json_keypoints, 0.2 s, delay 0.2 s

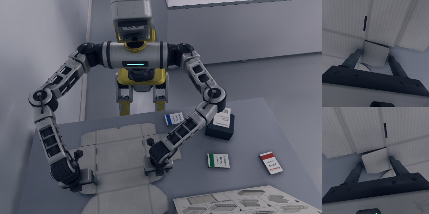R 577 -200 20, -1 6 -100, -18 98 6, 79. L 522 97 20, 1 -5 -100, -18 98 -6, 80. Base. Camera 787 101 887, -57 2 -82, 1 100 1
{"right": {"points": [578.0, -207.3, 140.0, 585.6, -248.6, 17.3, 567.7, -151.6, 23.3]}, "left": {"points": [520.9, 103.5, 139.3, 513.3, 146.1, 16.8, 531.0, 47.9, 22.3]}, "base": [0.0, 0.0, 0.000]}

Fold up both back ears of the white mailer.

{"right": {"points": [574.9, -193.1, 140.3, 582.9, -234.7, 17.6, 565.0, -137.7, 23.3]}, "left": {"points": [523.1, 89.9, 139.2, 515.5, 132.7, 16.7, 533.3, 34.4, 22.1]}}
